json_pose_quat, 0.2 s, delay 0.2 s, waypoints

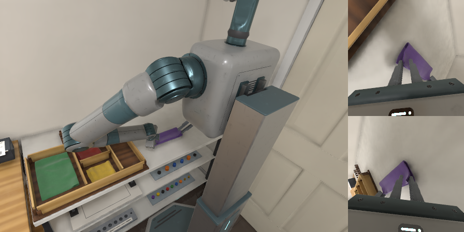R 426 -208 31, 36 50 -79, -58 -54 -61, 21. L 422 15 31, 40 -47 -79, 60 -51 61, 21. Base. Camera -319 550 855, 62 -56 -56, -60 -79 12
{"right": {"position": [0.426, -0.208, 0.031], "rotation": [0.317, -0.875, 0.357, -0.078], "gripper": 0.021}, "left": {"position": [0.422, 0.015, 0.031], "rotation": [0.312, 0.865, 0.382, 0.096], "gripper": 0.021}, "base": [0.000, 0.000, 0.000]}

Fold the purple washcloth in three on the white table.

{"right": {"position": [0.416, -0.207, 0.033], "rotation": [0.317, -0.875, 0.358, -0.083]}, "left": {"position": [0.414, 0.020, 0.033], "rotation": [0.308, 0.865, 0.385, 0.096], "gripper": 0.020}, "base": [0.000, 0.000, -0.001]}
